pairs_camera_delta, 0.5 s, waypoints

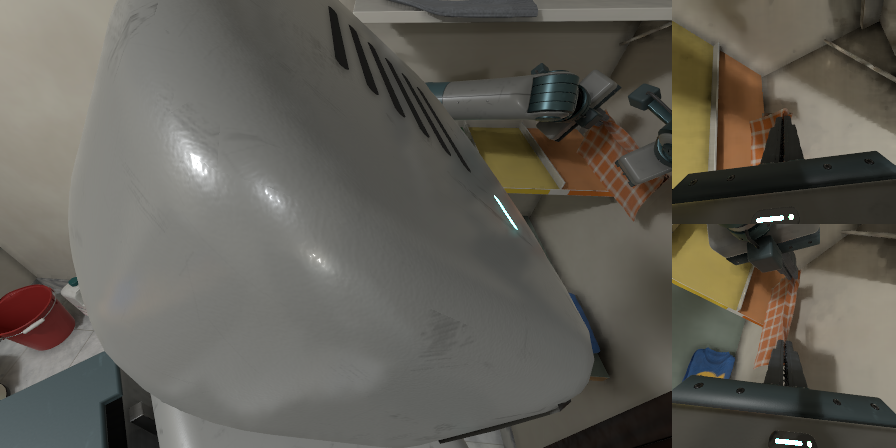R 576 -106 559, 57 0 82, 74 -43 -52, 3. L 590 -238 694, 82 -5 58, 43 -61 -66, 3. Base. Camera 834, -3 -71 -71

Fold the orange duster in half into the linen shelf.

R: position x=+37 y=-41 z=+43 rotation rx=+0.0 ry=+2.0 rz=-2.1 grip=-1 | L: position x=+37 y=-39 z=+45 rotation rx=+0.0 ry=+0.5 rz=-0.7 grip=-2 | base forward=+0 left=+0 turn_left=+0.0
